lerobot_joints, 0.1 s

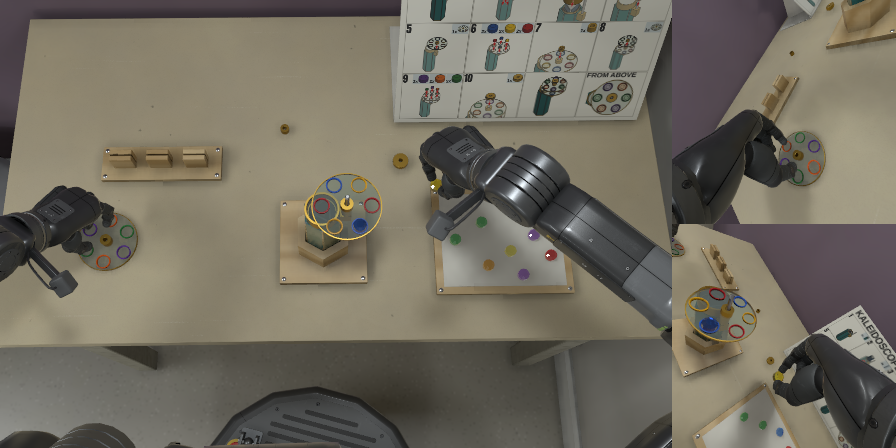R joints 108 39 -98 102 -93 53 -161, 520 -71 177, 0 -1 -100, 68 73 -1, 4, tips 15 33 124, 16 60 125, 7 45 63, -11 43 56, -22 42 51. L joints 119 108 -125 123 78 -47 -1, 352 421 51, 0 1 -100, -94 33 0, 17, tips 15 -24 124, 15 -70 125, 7 -43 74, -10 -41 66, -22 -39 59. Torso joints 232. Base. Camera 139 -16 1091, 30 7 -95, 25 -97 1
{"right_j1.pos": 107.8, "right_j2.pos": 39.1, "right_j3.pos": -98.0, "right_j4.pos": 102.1, "right_j5.pos": -92.7, "right_j6.pos": 52.8, "right_j7.pos": -160.7, "right_grip.pos": 4, "right_thumb_x.pos": 15.1, "right_thumb_y.pos": 33.5, "right_thumb_z.pos": 124.0, "right_index_x.pos": 16.0, "right_index_y.pos": 60.4, "right_index_z.pos": 125.3, "right_middle_x.pos": 6.9, "right_middle_y.pos": 45.1, "right_middle_z.pos": 62.8, "right_ring_x.pos": -10.5, "right_ring_y.pos": 42.6, "right_ring_z.pos": 55.8, "right_little_x.pos": -22.1, "right_little_y.pos": 41.8, "right_little_z.pos": 50.8, "left_j1.pos": 119.4, "left_j2.pos": 107.6, "left_j3.pos": -124.7, "left_j4.pos": 122.9, "left_j5.pos": 77.7, "left_j6.pos": -47.2, "left_j7.pos": -1.3, "left_grip.pos": 18, "left_thumb_x.pos": 14.5, "left_thumb_y.pos": -24.2, "left_thumb_z.pos": 124.2, "left_index_x.pos": 15.0, "left_index_y.pos": -70.0, "left_index_z.pos": 125.0, "left_middle_x.pos": 6.6, "left_middle_y.pos": -43.1, "left_middle_z.pos": 74.2, "left_ring_x.pos": -10.2, "left_ring_y.pos": -40.6, "left_ring_z.pos": 66.0, "left_little_x.pos": -21.6, "left_little_y.pos": -38.7, "left_little_z.pos": 59.5, "t1.pos": 232.0, "forward.pos": 0.0, "left.pos": 0.0, "turn_left.pos": 0.0}

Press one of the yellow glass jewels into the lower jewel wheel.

{"right_j1.pos": 109.8, "right_j2.pos": 36.7, "right_j3.pos": -95.2, "right_j4.pos": 100.3, "right_j5.pos": -87.1, "right_j6.pos": 55.2, "right_j7.pos": -165.5, "right_grip.pos": 0, "right_thumb_x.pos": 16.0, "right_thumb_y.pos": 47.2, "right_thumb_z.pos": 119.3, "right_index_x.pos": 17.4, "right_index_y.pos": 47.0, "right_index_z.pos": 120.4, "right_middle_x.pos": 6.9, "right_middle_y.pos": 45.2, "right_middle_z.pos": 62.8, "right_ring_x.pos": -10.8, "right_ring_y.pos": 42.8, "right_ring_z.pos": 55.5, "right_little_x.pos": -21.4, "right_little_y.pos": 41.0, "right_little_z.pos": 51.6, "left_j1.pos": 120.2, "left_j2.pos": 107.8, "left_j3.pos": -124.8, "left_j4.pos": 123.0, "left_j5.pos": 77.8, "left_j6.pos": -47.8, "left_j7.pos": -1.4, "left_grip.pos": 18, "left_thumb_x.pos": 14.7, "left_thumb_y.pos": -24.2, "left_thumb_z.pos": 124.3, "left_index_x.pos": 14.9, "left_index_y.pos": -69.8, "left_index_z.pos": 125.0, "left_middle_x.pos": 6.6, "left_middle_y.pos": -43.2, "left_middle_z.pos": 74.5, "left_ring_x.pos": -10.3, "left_ring_y.pos": -40.3, "left_ring_z.pos": 65.8, "left_little_x.pos": -21.2, "left_little_y.pos": -38.8, "left_little_z.pos": 59.0, "t1.pos": 230.4, "forward.pos": 0.0, "left.pos": 0.0, "turn_left.pos": 0.0}
